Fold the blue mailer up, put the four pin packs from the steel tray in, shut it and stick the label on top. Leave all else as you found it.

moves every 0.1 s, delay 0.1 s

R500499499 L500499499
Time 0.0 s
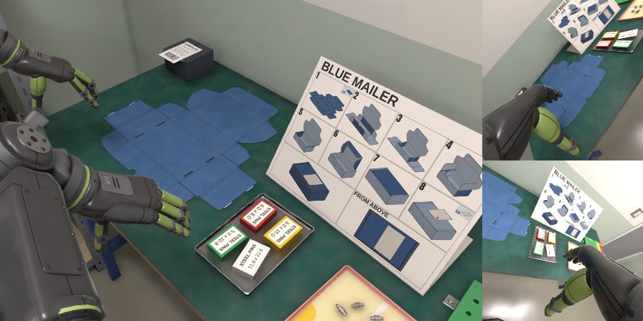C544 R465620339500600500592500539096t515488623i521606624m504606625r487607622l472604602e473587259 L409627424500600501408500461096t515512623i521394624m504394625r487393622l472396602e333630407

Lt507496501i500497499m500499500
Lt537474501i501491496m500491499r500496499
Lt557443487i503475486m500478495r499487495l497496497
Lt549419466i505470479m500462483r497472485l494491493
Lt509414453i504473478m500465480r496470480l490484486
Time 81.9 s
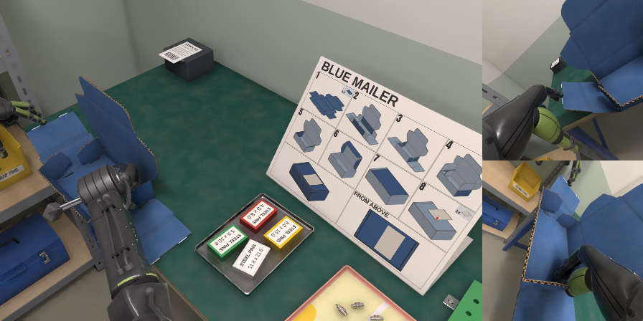C544 R438670396517597518462490592000t509537624i523545624m506550624r490543554l478542551e472632297 L372654433519595524439531427096t515508624i523396625m507398625r491460566l479461560e297649361

L499505517499500501500t500498500m500501500
L511511506498498502500t500494501i500502500m500503500l500500499
L524513490499496502500t501500500i500500499m500501500l500501500
L532507476504497498500t500502500i500499499
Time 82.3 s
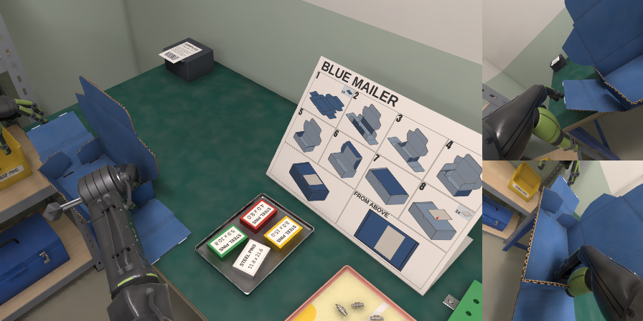C544 R438670396517597518463490592000t509537624i523545624m506550624r490543554l478542550e472632297 L372657437518596523439529426091t515506625i524400626m506399625r491460566l479461559e299648363

L533500469508499494500t500504499i501497500m500497500
L529497470509500493500i501499500
L525497475507500495500i501499500
L527501475504501498500t500501500
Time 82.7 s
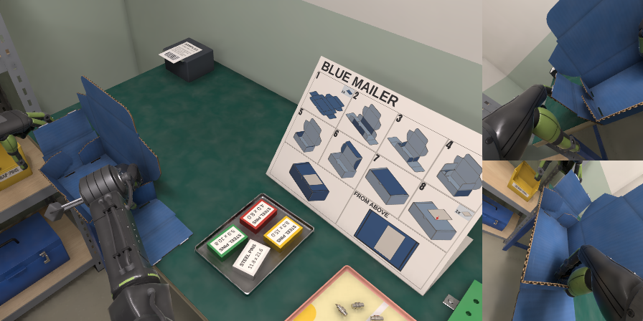C544 R439670396517597517463490592000t509538624i522543623m506551624r490543554l478542551e473632297 L384657427524592532444540427096t515508624i522396625m507397625r491460566l479461560e305655353

L528503476501502501500i503501501m500501500l500499500
L527506478499503503500
L524510481498503506500t500499500i503503501
L521513486e510501500
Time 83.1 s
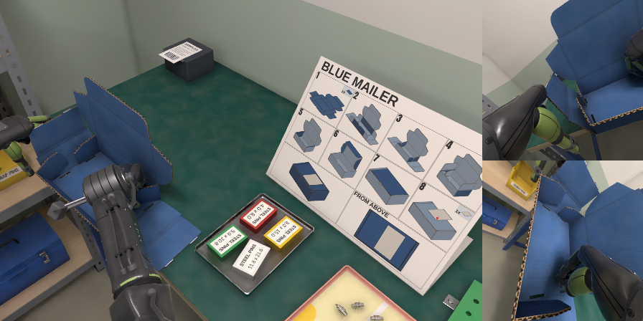C544 R441670396517597517464490593000t507540623i520537620m506552624r490543556l478542551e473631297 L390654420530589534448545427096t515509624i523396625m507397625r491460566l478461559e310657347

Le507500500
hold
hold
hold
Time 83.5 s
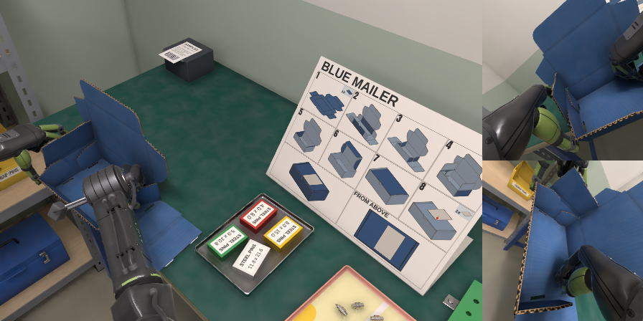C544 R440671396517597516463491593000t506539623i520538621m506551624r490544556l478542551e473631297 L396657416526591532445541428096t515508624i523398626m507398625r491460566l478461560e313658347

R499517497 L500500495500496501500t500501500i502500500m500499500e499500500
R496517498 L501499490501493501500i502499500e498501498
R494517499 L504499489501495500500e499501499
R492517499 L509499490t500499500i502502500e500500501
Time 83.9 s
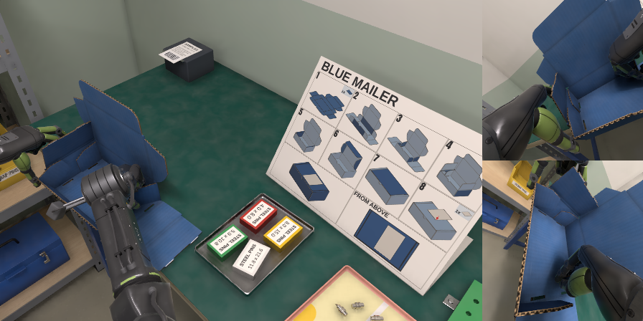C544 R440671396517597516464492593000t505538623i520538620m506551624r490544556l478542551e472632298 L395657414523591535448541425096t515510624i523396625m507397625r491460566l478461560e313658346

R492516499 L511499491500501500500i503503501e502498504
R493516499 L511500493t501498501i502506501m500505500e503498505
L512501497503502498500i502506501
Rm500491496 L512501501507502495500i502511500m500510500
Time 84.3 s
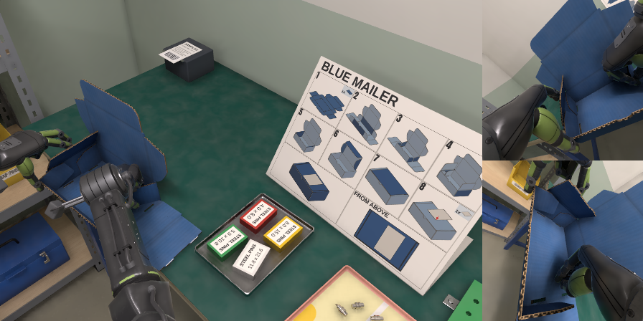C544 R439671397517597515464492593000t504538623i520538620m506551624r490544556l478542551e472632298 L398657411522591536450542424096t514509624i521398625m507398625r491460566l478461560e314658347

L510501502i503511500m500511500
L508501502502501499500t500495501i503499500m500500501
Lt500489502i503499501m500499500r500500498l501500498
Lt501484503i502502502m500501500r500500497
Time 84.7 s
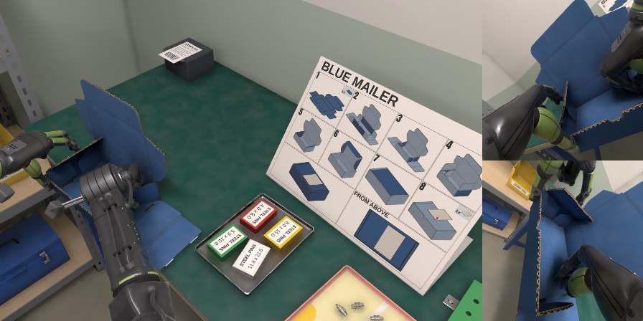C544 R439671397517597516464491593000t504538623i520538620m507551624r490544556l478542551e472632298 L402657412526587542452550428087t514507624i521404625m507407626r491460566l478461559e315658345

Lt502485503l501500497
Lt502486501i502507501m500505500r500500497
Lt501495500i502503500m499500500r500500497l500500498
Lt501499500i502502500m500498500l500500498
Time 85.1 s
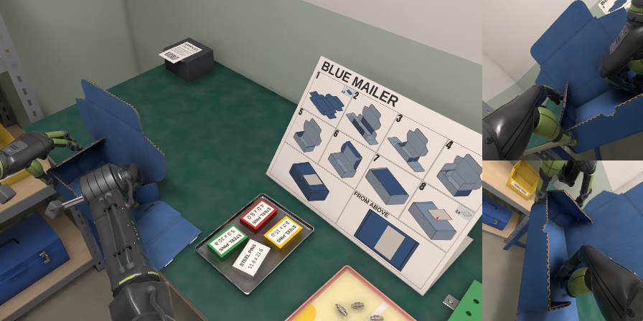C544 R439671397517597516464491593000t504538623i520538620m507551624r490544556l478542551e472632298 L402657412526587543452550428077t514499626i521404626m506410626r491460562l479461556e315658345

Lt501497500i502503500m500499500r499499498l500499498
L503501499i502504500e497499504
R495516497 L505503493r499499500e496498506
R496515497 L509505490497501501500e500496511
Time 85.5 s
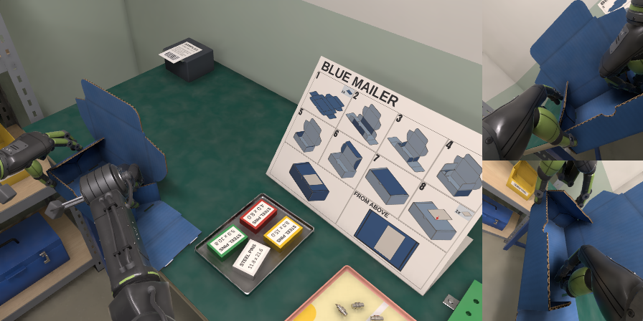C544 R439671397517597516464491593000t504538623i520538620m507551624r490544556l478542551e472632298 L403657412526587543452550428078t513499625i521404625m506409626r490459560l479460554e315658346

R497515497 L513506491491501505500t502496500i502505501m500501500l500500501e510493520
R498516497 L513507494487501508500e516489528
R498516496 L509507498486500510500m500502500e514486531
R499516496 L503507501487501509500t501498500i501503500e509486527
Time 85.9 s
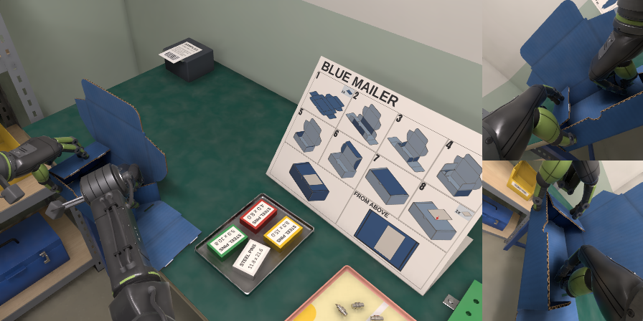C544 R439671397517597516464491593000t504538623i520538621m507551624r490544556l478542551e472632298 L407659407521592534449540424073t514496625i523407626m506409625r490459560l478459555e318656353

L500508503489503507500t500497500i500503500m501504500
L498510504492505505500t500496500i500503500m501505500l501500499
L496510504496506503500t500494500i500503500m501506500r500499499
L495509504498506501500t500493500i500504500m500507500r500499498l500500498
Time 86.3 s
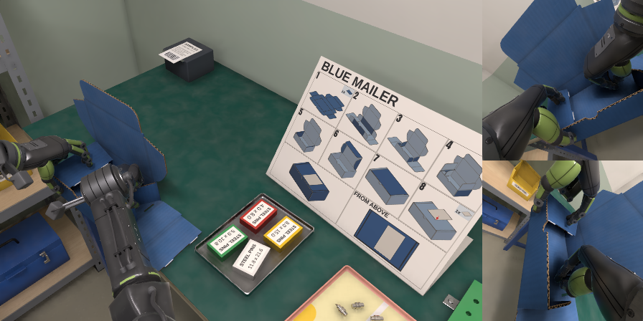C544 R439671397517597516464491593000t504538623i521539621m507551624r490544556l478542551e472632298 L408661407513597520444524421068t515493625i523411626m506409625r490459560l478459555e320651361

Lt500491499i500504499m500508500
Lt500490499i500505500m499508500r500499498l500499498
Lt500488499i500505500m499509500r500499498
Lt500487499i500506500m499511500
